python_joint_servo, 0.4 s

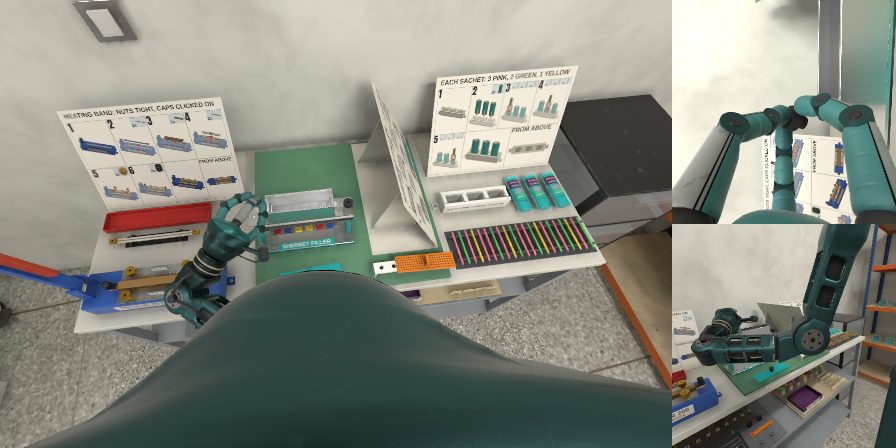R joints -52 8 83 -118 -98 -65, 483 128 244, 87 -48 -15, 10 45 -89, 11, tips 0 -2 151, 18 10 152, -17 10 152. Torso joints 748. Base. Head -7 62. Camera 94 -8 824, 47 -6 -88, -12 -99 0
arm.servo_j([-0.910, 0.133, 1.443, -2.052, -1.716, -1.139])
arm.gripper.move(0.011)
arm.move_thumb(0.000, -0.002, 0.151)
arm.move_index(0.018, 0.010, 0.152)
arm.move_middle(-0.017, 0.010, 0.152)
torso.move(0.748)
base.move(0.000, 0.000, 0.000)
head.move(-0.121, 1.082)

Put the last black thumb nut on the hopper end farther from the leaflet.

arm.servo_j([-0.914, 0.179, 1.166, -2.138, -1.557, -1.298])
arm.gripper.move(0.000)
arm.move_thumb(-0.001, 0.001, 0.149)
arm.move_index(0.006, 0.007, 0.147)
arm.move_middle(-0.006, 0.006, 0.146)
